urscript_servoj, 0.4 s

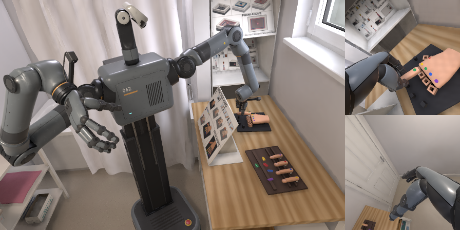R joints 29 69 23 122 -93 91 -89, 448 -187 616, 23 77 -59, 88 -43 -22, 96, tips 17 -13 122, 29 106 123, 6 107 125, -18 107 121. L joints 20 112 -103 94 -99 36 -33, 30 651 92, 1 0 -100, 81 -58 1, 12, tips 16 -31 124, 25 -60 125, 6 -60 125, -13 -42 57. Torso joints 794. Base. Camera 965 -244 953, -76 33 -56, 46 88 -11
servoj([0.5028, 1.2124, 0.3946, 2.1329, -1.6225, 1.5858, -1.5565]) # right
rq_move(0) # right
set_thumb([0.017, -0.013, 0.122]) # right
set_index([0.029, 0.106, 0.123]) # right
set_middle([0.006, 0.107, 0.125]) # right
set_ring([-0.018, 0.107, 0.121]) # right
servoj([0.3410, 1.9628, -1.7912, 1.6457, -1.7286, 0.6286, -0.5700]) # left
rq_move(223) # left
set_thumb([0.016, -0.031, 0.124]) # left
set_index([0.025, -0.060, 0.125]) # left
set_middle([0.006, -0.060, 0.125]) # left
set_ring([-0.013, -0.042, 0.057]) # left
set_torso([0.794])
set_base([0.000, 0.000, 0.0000])

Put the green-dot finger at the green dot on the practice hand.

servoj([0.5029, 1.2128, 0.3947, 2.1337, -1.6226, 1.5859, -1.5555]) # right
servoj([0.3349, 1.9473, -1.7956, 1.6297, -1.7218, 0.6281, -0.5674]) # left
rq_move(255) # left
set_thumb([0.020, -0.060, 0.112]) # left
set_index([0.024, -0.042, 0.118]) # left
set_middle([0.006, -0.046, 0.118]) # left
set_ring([-0.013, -0.041, 0.057]) # left
